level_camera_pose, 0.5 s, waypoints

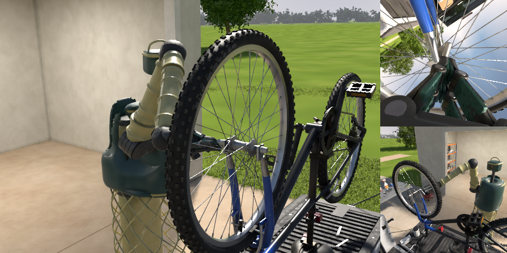R 64 361 1167, 70 -12 -70, 40 -75 52, 0. Camera 1037, -1 25 97, 100 2 0
R516590542570488430540425552000

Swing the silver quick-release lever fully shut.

R517590541569486429539425553000
